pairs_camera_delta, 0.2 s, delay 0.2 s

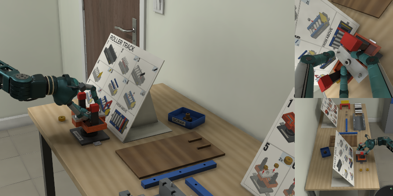R -192 40 1341, 59 55 60, -65 76 -6, 46, tips 0 -35 152, 25 15 156, -26 15 156. Base. Camera 646, 1 -92 -38

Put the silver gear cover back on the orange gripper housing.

position x=+0 y=+1 z=+0 grip=+6 thumb thumb_x=+0 thumb_y=-3 thumb_z=+0 index index_x=+3 index_y=+2 index_z=-1 middle middle_x=-3 middle_y=+2 middle_z=+0 | base forward=+0 left=+0 turn_left=+0.0
